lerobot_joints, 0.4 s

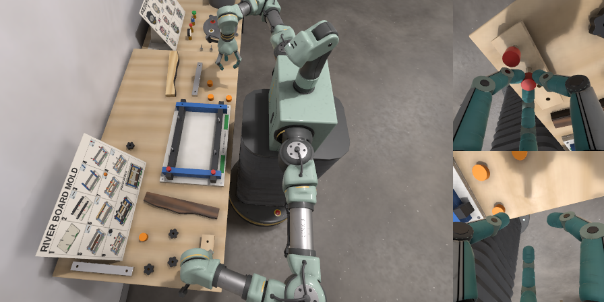R joints 68 80 -52 139 -126 129 -32, 293 -356 165, 0 0 -100, -72 -70 0, 56, tips 0 -36 146, 31 18 147, -31 18 146. L joints 81 94 -89 110 -122 99 -15, 320 538 75, 0 0 -100, 100 0 0, 13, tips 0 14 145, 12 -7 146, -13 -8 146. Torso joints 384. Base. Camera 228 521 1002, 4 -43 -90, -100 -7 -1
{"right_j1.pos": 67.9, "right_j2.pos": 80.4, "right_j3.pos": -52.0, "right_j4.pos": 139.4, "right_j5.pos": -126.5, "right_j6.pos": 129.2, "right_j7.pos": -31.8, "right_grip.pos": 39, "right_thumb_x.pos": 0.0, "right_thumb_y.pos": -36.4, "right_thumb_z.pos": 146.2, "right_index_x.pos": 30.8, "right_index_y.pos": 17.9, "right_index_z.pos": 146.6, "right_middle_x.pos": -31.0, "right_middle_y.pos": 18.1, "right_middle_z.pos": 146.3, "left_j1.pos": 81.3, "left_j2.pos": 94.3, "left_j3.pos": -88.6, "left_j4.pos": 109.6, "left_j5.pos": -122.2, "left_j6.pos": 99.4, "left_j7.pos": -15.2, "left_grip.pos": 9, "left_thumb_x.pos": 0.0, "left_thumb_y.pos": 14.1, "left_thumb_z.pos": 145.0, "left_index_x.pos": 11.9, "left_index_y.pos": -7.0, "left_index_z.pos": 145.8, "left_middle_x.pos": -13.0, "left_middle_y.pos": -7.8, "left_middle_z.pos": 146.0, "t1.pos": 383.9, "forward.pos": 0.0, "left.pos": 0.0, "turn_left.pos": 0.0}

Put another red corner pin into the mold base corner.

{"right_j1.pos": 67.9, "right_j2.pos": 80.4, "right_j3.pos": -52.0, "right_j4.pos": 139.4, "right_j5.pos": -126.5, "right_j6.pos": 129.2, "right_j7.pos": -31.8, "right_grip.pos": 39, "right_thumb_x.pos": 0.0, "right_thumb_y.pos": -36.2, "right_thumb_z.pos": 146.2, "right_index_x.pos": 30.8, "right_index_y.pos": 17.8, "right_index_z.pos": 146.2, "right_middle_x.pos": -30.8, "right_middle_y.pos": 17.8, "right_middle_z.pos": 146.2, "left_j1.pos": 83.0, "left_j2.pos": 94.6, "left_j3.pos": -84.2, "left_j4.pos": 110.0, "left_j5.pos": -124.0, "left_j6.pos": 107.3, "left_j7.pos": -19.0, "left_grip.pos": 19, "left_thumb_x.pos": 0.0, "left_thumb_y.pos": -12.8, "left_thumb_z.pos": 127.2, "left_index_x.pos": -22.9, "left_index_y.pos": 13.2, "left_index_z.pos": 113.7, "left_middle_x.pos": 22.9, "left_middle_y.pos": 13.1, "left_middle_z.pos": 113.1, "t1.pos": 383.9, "forward.pos": 0.0, "left.pos": 0.0, "turn_left.pos": 0.0}
